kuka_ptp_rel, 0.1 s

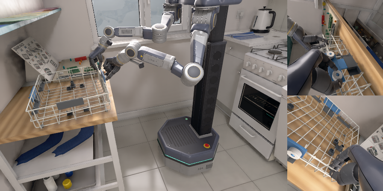R joints -49 75 81 67 -57 -59 -28, 651 -48 932, 0 0 -100, 99 13 0, 0, tips 15 40 124, 24 51 126, 7 51 125, -10 43 56, -22 42 51. L joints 46 48 -67 93 56 -54 -70, 602 131 940, 69 9 -72, -13 99 0, 12, tips 15 -28 124, 16 -65 125, 6 -45 63, -10 -42 56, -22 -42 51. Torso joints 580. Base. Camera 596 1062 1328, -18 -85 -50, -97 24 -6

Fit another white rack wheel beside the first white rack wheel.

L: PTP_REL {A1 -0.36, A2 0.57, A3 0.38, A4 0.11, A5 0.13, A6 -0.43, A7 0.51}
L: GRIP(0.0)
